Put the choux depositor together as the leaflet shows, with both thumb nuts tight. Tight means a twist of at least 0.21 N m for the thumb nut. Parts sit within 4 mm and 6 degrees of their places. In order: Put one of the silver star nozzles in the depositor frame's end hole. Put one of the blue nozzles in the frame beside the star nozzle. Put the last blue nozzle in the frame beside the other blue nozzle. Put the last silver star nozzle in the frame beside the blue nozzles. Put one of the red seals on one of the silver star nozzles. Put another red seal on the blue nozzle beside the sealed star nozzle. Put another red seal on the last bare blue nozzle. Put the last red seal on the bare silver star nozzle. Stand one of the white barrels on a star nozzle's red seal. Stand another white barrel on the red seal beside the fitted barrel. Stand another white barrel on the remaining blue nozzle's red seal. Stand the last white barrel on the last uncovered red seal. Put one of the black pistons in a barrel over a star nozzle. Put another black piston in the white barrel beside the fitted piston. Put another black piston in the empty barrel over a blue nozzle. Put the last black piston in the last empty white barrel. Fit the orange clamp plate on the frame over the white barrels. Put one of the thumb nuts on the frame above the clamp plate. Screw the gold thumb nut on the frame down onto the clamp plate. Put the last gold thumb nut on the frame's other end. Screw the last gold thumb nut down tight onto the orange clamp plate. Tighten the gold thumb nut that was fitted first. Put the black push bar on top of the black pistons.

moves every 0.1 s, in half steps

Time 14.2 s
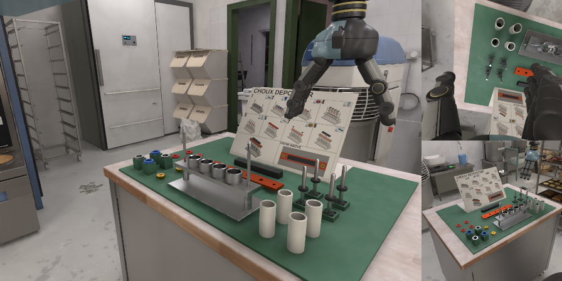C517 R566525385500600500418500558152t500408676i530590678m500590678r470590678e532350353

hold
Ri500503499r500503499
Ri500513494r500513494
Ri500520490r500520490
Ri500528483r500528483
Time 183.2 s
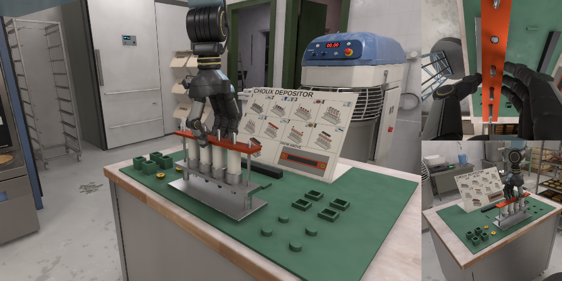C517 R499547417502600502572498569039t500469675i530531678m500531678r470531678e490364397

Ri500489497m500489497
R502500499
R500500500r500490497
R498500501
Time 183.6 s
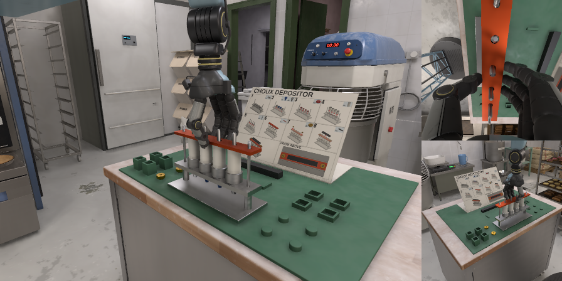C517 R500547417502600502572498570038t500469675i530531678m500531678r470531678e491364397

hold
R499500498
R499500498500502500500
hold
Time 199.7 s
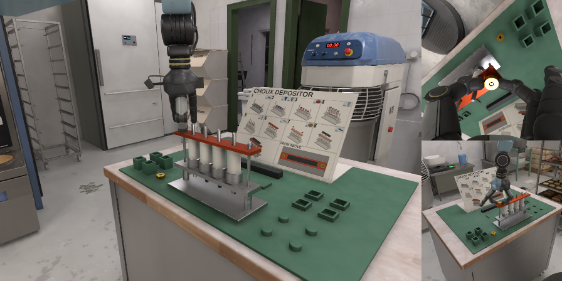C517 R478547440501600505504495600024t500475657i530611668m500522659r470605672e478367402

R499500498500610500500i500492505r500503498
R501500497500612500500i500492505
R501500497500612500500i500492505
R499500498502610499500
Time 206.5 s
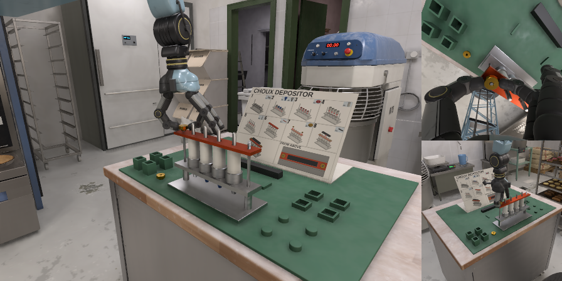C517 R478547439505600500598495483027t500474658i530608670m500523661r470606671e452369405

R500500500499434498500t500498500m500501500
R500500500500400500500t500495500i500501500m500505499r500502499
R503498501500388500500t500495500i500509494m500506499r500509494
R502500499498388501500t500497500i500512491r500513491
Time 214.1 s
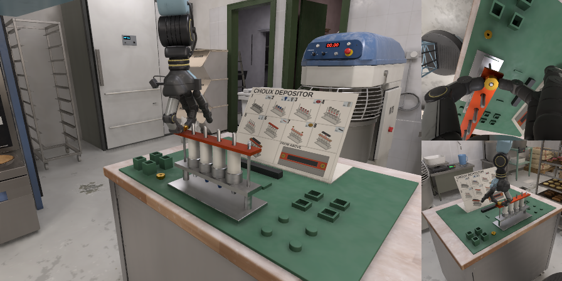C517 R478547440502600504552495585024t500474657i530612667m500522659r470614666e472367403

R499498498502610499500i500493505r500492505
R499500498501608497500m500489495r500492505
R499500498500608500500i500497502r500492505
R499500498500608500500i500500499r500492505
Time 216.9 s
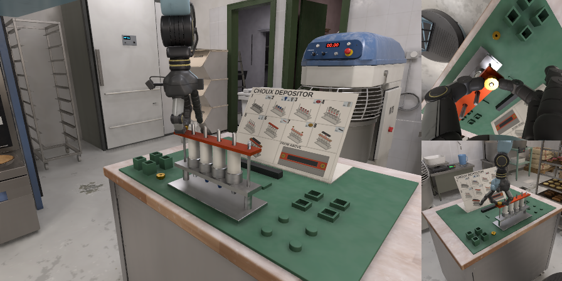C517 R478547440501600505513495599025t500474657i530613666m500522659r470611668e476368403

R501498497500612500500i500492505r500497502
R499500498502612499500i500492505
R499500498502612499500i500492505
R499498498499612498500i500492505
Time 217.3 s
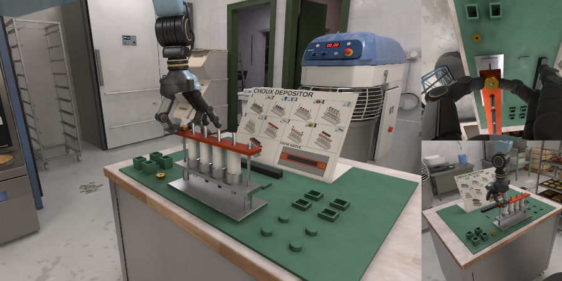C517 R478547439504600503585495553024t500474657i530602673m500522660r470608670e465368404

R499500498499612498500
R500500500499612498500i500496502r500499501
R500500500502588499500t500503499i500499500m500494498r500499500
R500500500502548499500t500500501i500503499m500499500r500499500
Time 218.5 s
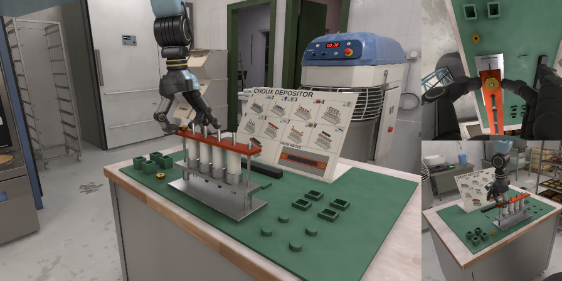C517 R478547440505600503575495566035t500469657i530602674m500528659r470603673e462368405

R502500499499390503500i500515490m500501501
R500500500501390502500t500500501i500515490r500518486
R500498500501388502500t500505501i500516488m500497501r500515488
R498498501500388500500t500506501m500495500
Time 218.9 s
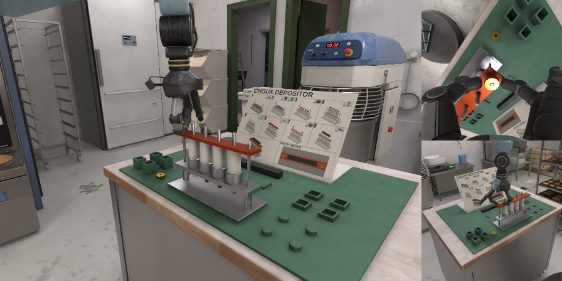C517 R478547440501600505505495600033t500471658i530621660m500527660r470620662e475367403

R501500502498414501500t500505500m500495500
R503500501498458501500t500504500m500495500
R500500500500494500500t500498500m500495500
R500500500500506500500t500500499i500499500m500496498r500499500
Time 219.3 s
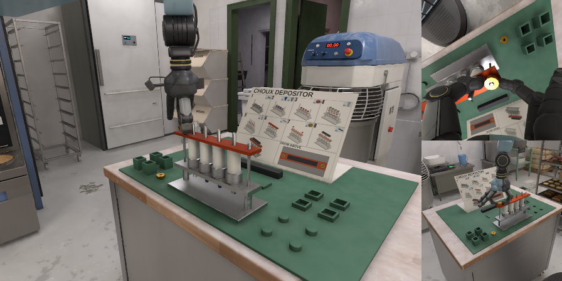C517 R478547440499600505477495597027t500473658i530625657m500523661r470625657e481368402

R500500500500528500500t500503497i500496504m500493496r500496504
R502500499501566502500t500507496i500493506m500490494r500493506
R501500497500598500500t500506497i500492506m500491495r500492506
R498498497500608500500t500507498i500492506m500489496r500492506
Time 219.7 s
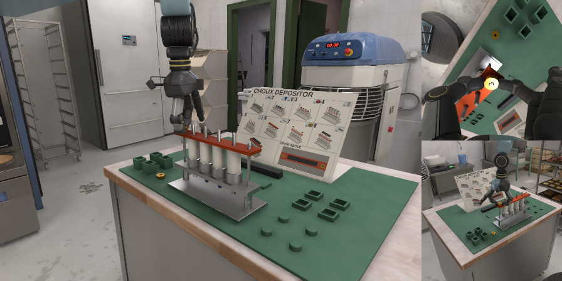C517 R478548440501600505516495599024t500474657i530618663m500521659r470618663e476368403

R499498498500608500500i500492506r500492506
R499498498502608499500i500492505r500492505
R499500498499608498500i500492505r500492505
R499500498499608498500t500507497i500492505r500492505e443506507
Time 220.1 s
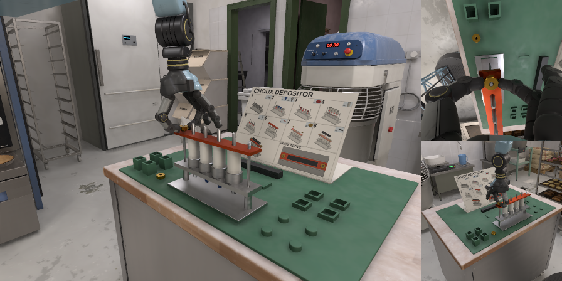C517 R478547440504600503581495559024t500474658i530608669m500521660r470608670e464368404

R500500500500608500500i500492505r500492505
R500500500502608499500i500492505r500492505
R498500501502586499500t500503499i500498501m500494498r500498501
R498500501499546498500t500501500i500505497m500500501r500505497
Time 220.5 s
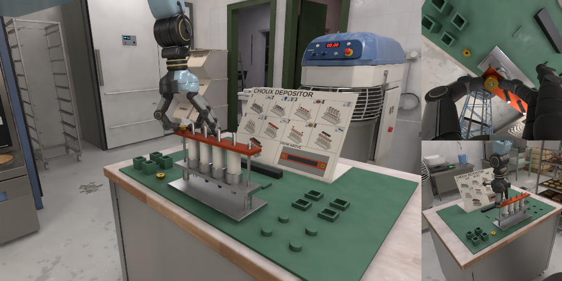C517 R478548439505600500599495486024t500474658i530600674m500522660r470600674e454370406

R500500500500514500500t500499500m500501500
R500500500500504500500
R500500500500478500500t500498500m500500499
R501500502499434498500m500501500
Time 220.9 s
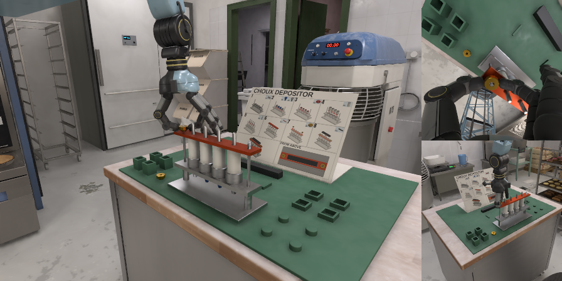C517 R478548439505600500600495494028t500473658i530606671m500524660r470606671e453370406

R503500501500400500500t500495500i500502499m500505500r500502499
R502500499500388500500i500510493m500506499r500510493
R502500499498388501500t500495500i500514490r500514490
R500500500498388501500t500499500i500514490m500502500r500514490
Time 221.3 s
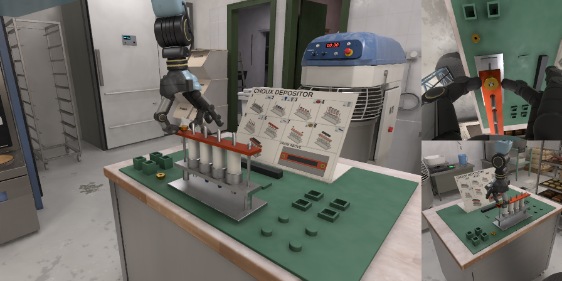C517 R478548440504600503575495566038t500468657i530616664m500529660r470616664e463368405

R500500500500388500500i500510492r500510492
R500500500501388502500m500499500
R500498500499390503500t500506500i500503497m500497500r500503497
R500498500498390501500t500507500m500494500r500502498
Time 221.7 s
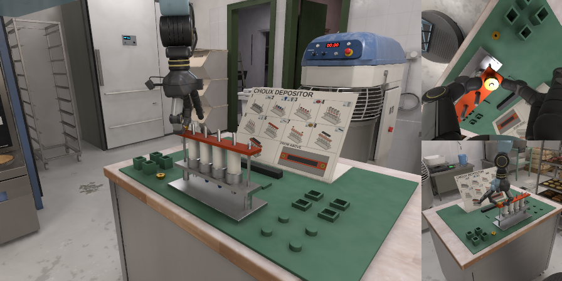C517 R478547440501600505505495600034t500471657i530624658m500528660r470624658e475368403

R503500501500414500500t500510500m500491500
R500500500t500498500m500495500
Rt500497500m500499500
R500500500500506500500t500499499i500498502m500496498r500498502
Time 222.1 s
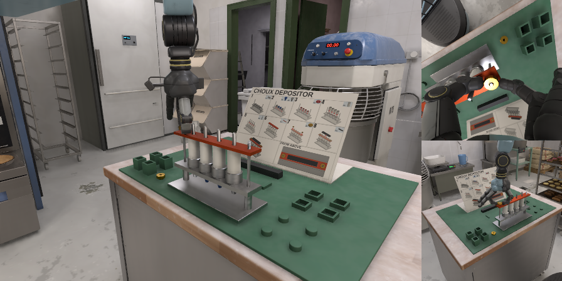C517 R478547440499600505477495597028t500472658i530624657m500523660r470624657e481368402

R502500499498528501500t500504498i500494505m500492496r500493506
R502500499500568500500t500507497i500493506m500489495r500493506
R502500499500598500500i500492506r500492506
R499500498500608500500t500507497i500492506m500489495r500492506
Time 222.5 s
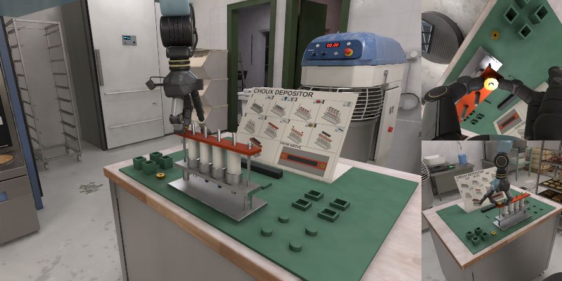C517 R478548440501600504526495596024t500474657i530616664m500521659r470616664e475368403

R499500498500608500500t500507498i500492506r500492506
R499498498502608499500i500492505r500492505
R499498498502608499500i500492505r500492505
R499500498500608500500i500492505m500489495r500492505
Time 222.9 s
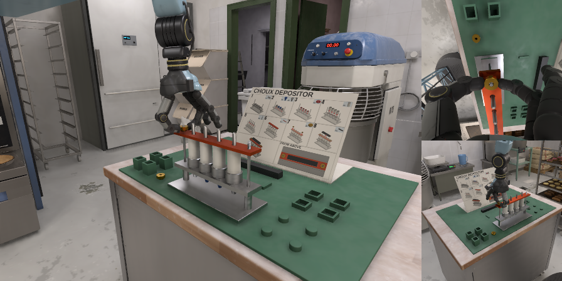C517 R478548440504600503586495551024t500474657i530607670m500522660r470607670e464368404

R500500500500606500500i500492505r500492505
R500500500499606498500i500492504r500492504
R498500501499586498500t500503499i500498501m500494498r500498501
R498500501501546497500t500501500i500505497m500499500r500505497
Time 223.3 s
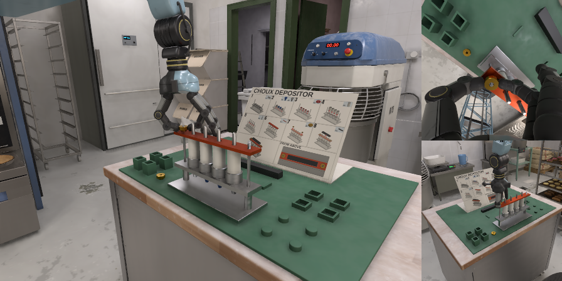C517 R478548439505600499599495491024t500474657i530599674m500522660r470599674e453370406

R500500500502516499500t500499500m500500499
R500500500500504500500m500500499
R501500502500478500500t500498500m500500499
R501500502500434500500m500501500
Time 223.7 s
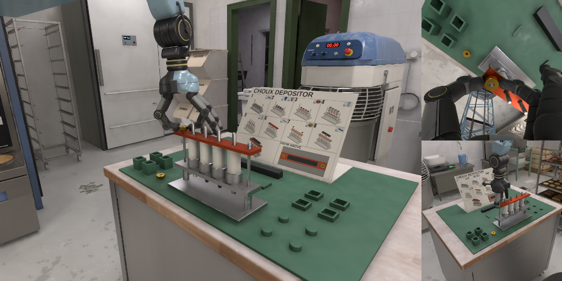C517 R478548440505600499599495488027t500473657i530605671m500524660r470605671e452370406

R502500499500400500500t500494500m500504500
R502500499500388500500t500494500m500504500
R500500500500388500500t500494500
R500500500500388500500t500499500i500507496r500507495
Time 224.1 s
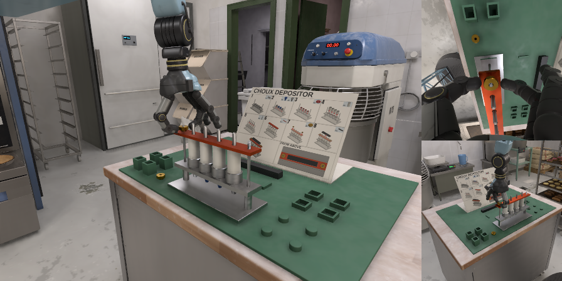C517 R478548440504600503575494566037t500467657i530606671m500528660r470605671e463368405

R500500500498388501500i500513491m500501500r500513491
R502500499498388501500t500502500i500513491r500513491
R500500500498390501500t500506501i500513490m500497500r500514490
R500500500501390502500t500509501m500495500
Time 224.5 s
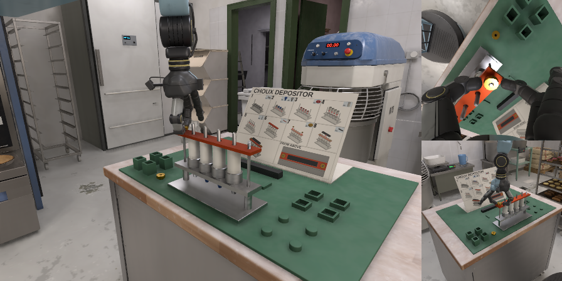C517 R478548440501600505515495599035t500469657i530620661m500528660r470620661e474368403

R500498500501412502500t500510501
R502500499500454500500t500498500i500502498m500495500
Rm500499500
Rt500499498i500499500m500496498r500499501
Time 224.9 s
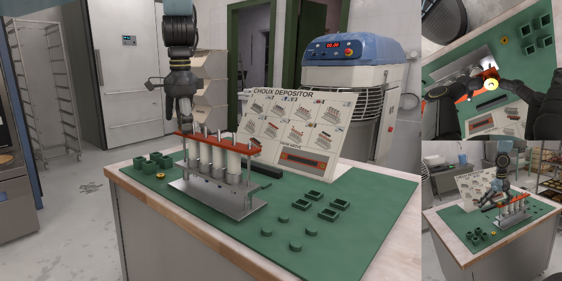C517 R477548440499600505475495597028t500472658i530624657m500523660r470625657e481368402

Rt500505498i500494505m500493497r500495504
Rt500507497i500493506m500490495r500493506
Ri500492506r500493506
R502498499501524502500t500507498i500492506m500489496r500492506
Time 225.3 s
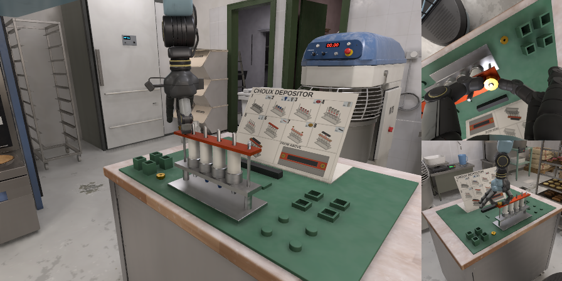C517 R478548440499600505476495597024t500474657i530616664m500521659r470618663e481368402

R502498499501566502500i500492506r500492506
R502498499500598500500i500492505r500492506
R499498498500610500500i500492505m500489495r500492505
R500498500500610500500i500492505
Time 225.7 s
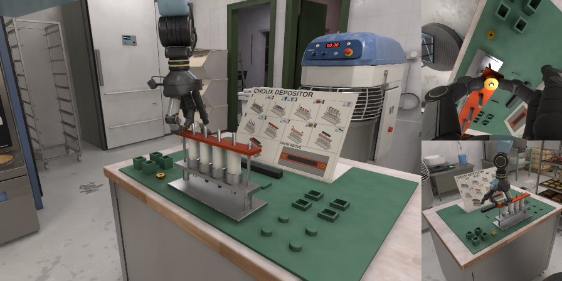C517 R478548440502600505533495594024t500474657i530608669m500521660r470609669e473368403

R502498499500610500500i500492505r500497502
R499500498500610500500i500492504r500495503
R499500498500610500500
R500498500500610500500i500495502r500498501e445506506
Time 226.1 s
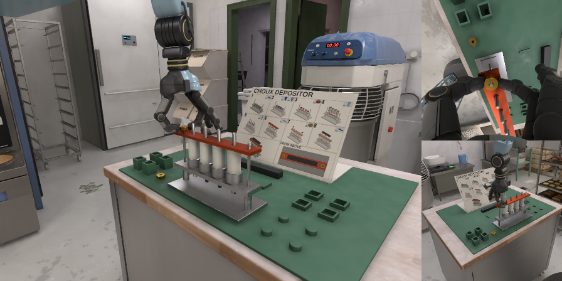C517 R478548440504600502594496534024t500474658i530598675m500521659r470602673e462368405

R500498500499608498500i500496502r500499500
R500500500499586498500t500503499i500499501m500494498
R500500500502548499500t500500499i500502499m500499500r500501500
R500498500502516499500t500499500m500500499r500501500
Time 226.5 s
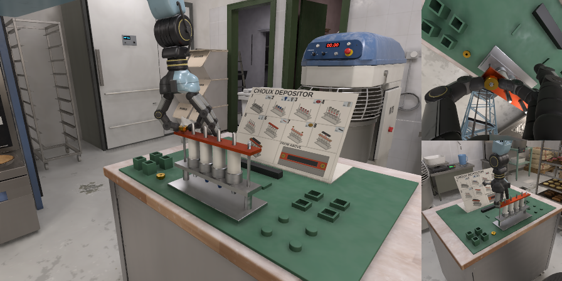C517 R478548439505600499599495484026t500473658i530597675m500522660r470604673e453370406

R500498500500504500500t500499500m500500499
R500500500500478500500t500499500m500501500
R500500500500434500500t500499500m500501500
R502500499500400500500t500495500i500502499m500505500r500501499
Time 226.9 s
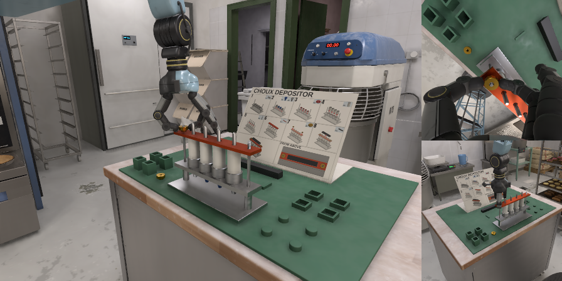C517 R478548440505600500600495502028t500472658i530598675m500524660r470603673e455369406

R502500499500388500500t500495500i500513492m500506499r500511493
R500500500500388500500i500516490m500505500r500512492
R500500500500388500500t500499500i500516490m500502500r500512492
R502500499500388500500t500501500i500511492r500506495
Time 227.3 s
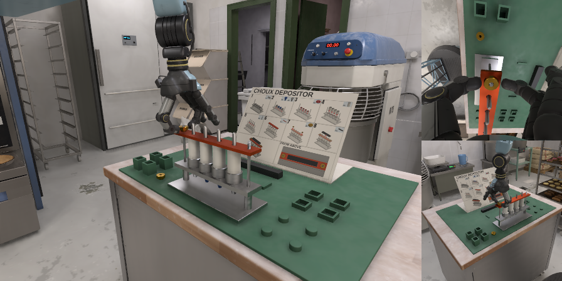C517 R478548440504600504568495573038t500468657i530613666m500529660r470613667e466368404

R502500499498388501500i500509494r500506495
R500498500498390501500t500506500i500509493m500497500r500511491
R501500502500390500500t500507500m500493500
R500500500501414502500t500509500i500502498m500490500
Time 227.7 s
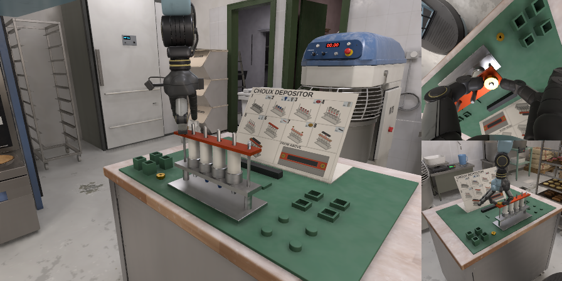C517 R478548440500600505486495599029t500473658i530623658m500525660r470622660e478368402

Rt500499500i500501499m500499500r500504496
Rt500500499i500499501m500498498r500499500
R500500500500506500500t500502497i500496504m500494495r500495504
R500500500500528500500t500504497i500492506m500492495r500493505
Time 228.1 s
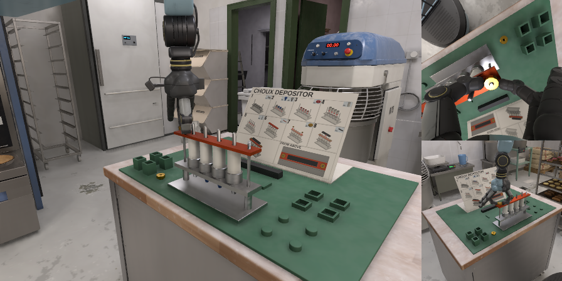C517 R478548440499600505479495598026t500474657i530620662m500523658r470616664e481368402

R502500499500566500500t500507498i500491507m500490497r500494505
R502498499500598500500t500507498i500492506r500496503
R499498498500608500500i500492505r500498501
R500498500500608500500t500507498i500492505r500498501
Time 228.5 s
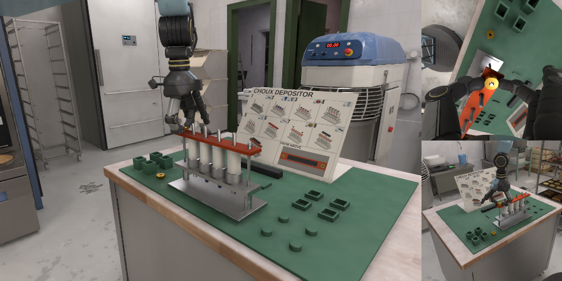C517 R478548440502600505544495590024t500475657i530609669m500522659r470609669e473368403

R500498500500608500500i500493504m500490496r500497502
R500500500500608500500i500493504r500495503
R500500500500608500500
R500500500499608498500i500495503e443508507
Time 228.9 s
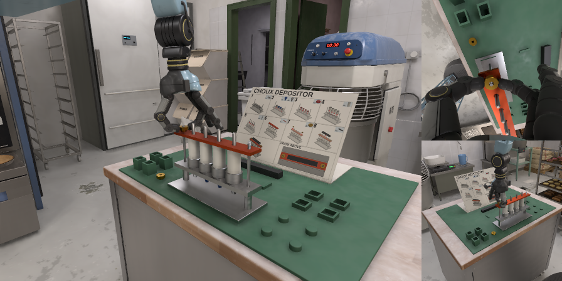C517 R478547439504600502594495534024t500475658i530601674m500522659r470604672e462368405

R500500500499608498500i500496502r500497501
R501500502499584498500t500504498i500499500m500495498r500499500
R501500502500546500500t500499500i500502499m500499500r500502499
R501498502500516500500m500501500
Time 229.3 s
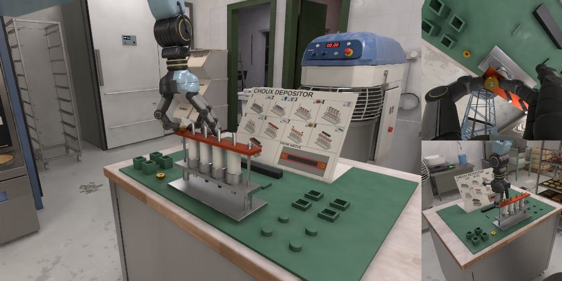C517 R478548439505600499599495484026t500474658i530600674m500523660r470604672e454370406

R503500501500504500500t500499500
R501500502500478500500t500499500m500501500
R500500500500434500500t500499500
R502500499500400500500t500495500m500504500
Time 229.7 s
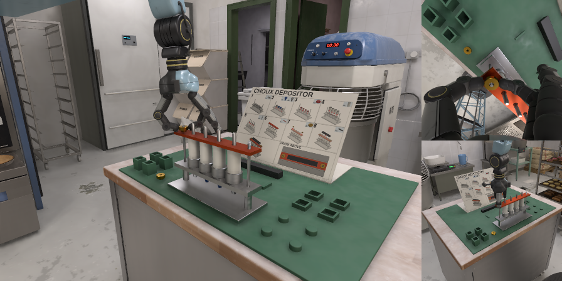C517 R478548440505600500600495502028t500473658i530602674m500524660r470605672e456369406

R502500499500388500500m500505500
R502500499500386500500m500503500
R500500500500388500500t500499500i500508495r500506496
R502500499500388500500i500514491r500512491
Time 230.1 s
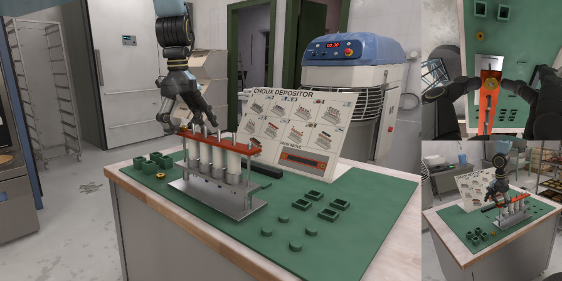C517 R478548440504600504561495579036t500469658i530605671m500528660r470608670e467368404

R502498499501390502500i500518488m500501500r500512491
R500498500499390503500t500506500i500516487m500497500r500514489
R500500500498390501500m500495500r500510492
R501500502500414500500i500506495
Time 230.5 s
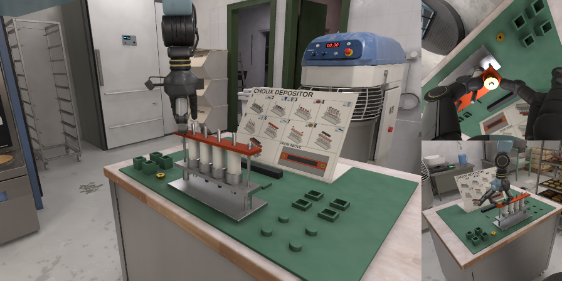C517 R478547440500600505487495599029t500473658i530623658m500525660r470623658e479368402

R500500500500458500500t500500501m500495500
Rt500498500m500499500
R500500500500504500500t500501499i500498502m500496498r500499501
R500500500501526502500t500504497i500495505m500493496r500494505
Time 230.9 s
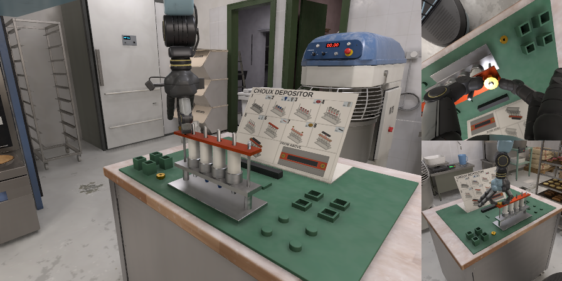C517 R478547440499600505477495597028t500472658i530625657m500523660r470624657e482368402

R501500497501558502500t500507497i500491508m500489495r500493506
R501500497500584500500i500491507m500491496r500492506
R499500498499592498500t500507498i500492506m500489496r500492506
R500498500500594500500i500492506r500492506
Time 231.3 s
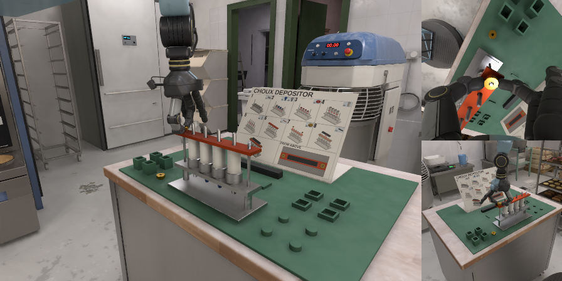C517 R478548440502600505535495594024t500474657i530614666m500522659r470614665e474368403

R500498500500594500500i500492505r500492505
R500498500500594500500i500492505r500492505
R498500501499592498500t500507497i500494504r500492505
R498500501500574500500t500504499i500500501m500495498r500499501
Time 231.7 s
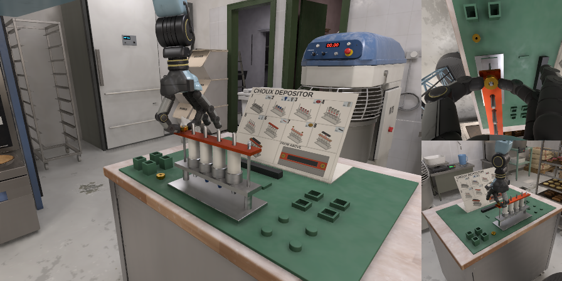C517 R478548440504600503581495559024t500474658i530606671m500521660r470606671e465368404

R500500500500540500500t500500499i500504498m500499500r500504497
R500500500500514500500t500499500m500500499
R501500502499504498500t500499500i500503498m500500499
Rt500499500m500501500r500502499
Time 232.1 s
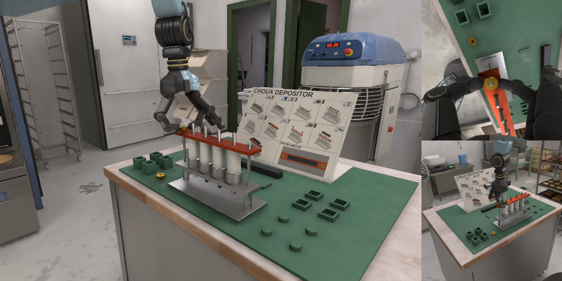C517 R478547440504600502590495542027t500472658i530610669m500523660r470609668e462368405

R500500500500502500500t500499500m500501500
Rt500495500m500504500
Rt500495500m500505500
Rm500503500
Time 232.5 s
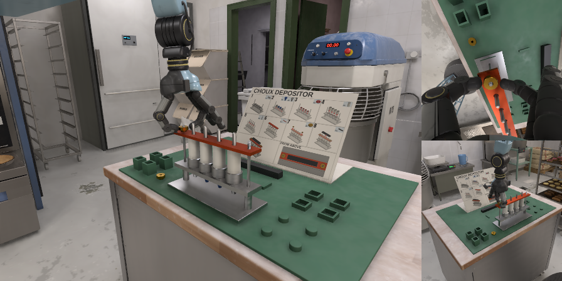C517 R478548440504600502591495541035t500468658i530611668m500527660r470610668e462368405

R500496500t500499500i500505496r500506496
R500480500t500499500m500503500r500510493
R497464499t500500501i500505496r500511492
R486460504502496499500i500513490r500508493
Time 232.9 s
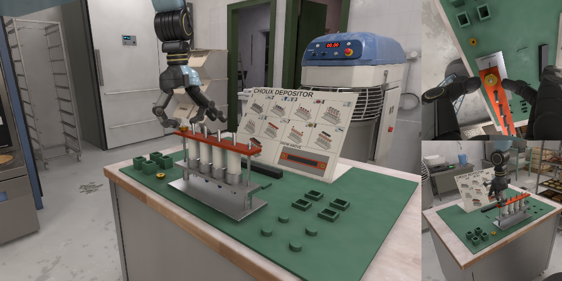C517 R478543440504600502591495542039t500467658i530612667m500530660r470621661e461366403

R470472509500492500500t500501500r500505496
R444502520499482498500r500503497
R425530530499472498500r500505496
R422564530500472500500
